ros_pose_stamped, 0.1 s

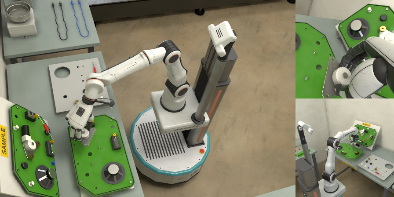R 659 244 135, -1 -1 -100, 75 66 -1, 43, tips 22 34 176, 35 98 178, 8 99 178, -14 60 80, -31 60 72. Base. Camera 689 1105 1601, -23 -55 -80, -96 26 9
pose: {position: {x: 0.6592, y: 0.2445, z: 0.1350}, orientation: {x: -0.410, y: -0.912, z: 0.004, w: 0.001}}
gripper: {position: 0.0432}
thumb: {thumb_x: 0.0218, thumb_y: 0.0339, thumb_z: 0.1764}
index: {index_x: 0.0348, index_y: 0.0980, index_z: 0.1779}
middle: {middle_x: 0.0081, middle_y: 0.0988, middle_z: 0.1781}
ring: {ring_x: -0.0140, ring_y: 0.0600, ring_z: 0.0795}
little: {little_x: -0.0312, little_y: 0.0596, little_z: 0.0720}
base: {forward: 0.0000, left: 0.0000, turn_left: 0.000}

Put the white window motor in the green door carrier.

pose: {position: {x: 0.6493, y: 0.2935, z: 0.1212}, orientation: {x: -0.409, y: -0.913, z: 0.001, w: 0.000}}
gripper: {position: 0.0283}
thumb: {thumb_x: 0.0254, thumb_y: 0.0714, thumb_z: 0.1641}
index: {index_x: 0.0313, index_y: 0.0774, index_z: 0.1721}
middle: {middle_x: 0.0078, middle_y: 0.0790, middle_z: 0.1707}
ring: {ring_x: -0.0143, ring_y: 0.0603, ring_z: 0.0793}
little: {little_x: -0.0306, little_y: 0.0596, little_z: 0.0719}
